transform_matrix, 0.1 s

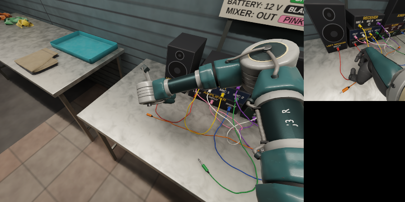R 605 -83 161, 51 12 -85, 23 -97 0, 13, tips 17 27 106, 17 67 108, 6 43 74, -10 40 66, -22 39 60. Base. Camera 133 -6 651, 67 -3 -74, -5 -100 0
matrix: 0.828 0.235 0.510 0.605 0.202 -0.972 0.120 -0.083 0.524 0.003 -0.852 0.161; gripper: 0.013; thumb: 0.017 0.027 0.106; index: 0.017 0.067 0.108; middle: 0.006 0.043 0.074; ring: -0.010 0.040 0.066; little: -0.022 0.039 0.060
base: 0.000 0.000 0.000

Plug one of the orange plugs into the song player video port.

matrix: 0.764 0.432 0.480 0.595 0.364 -0.902 0.232 -0.059 0.533 -0.003 -0.846 0.117; middle: 0.006 0.044 0.074; little: -0.021 0.039 0.060
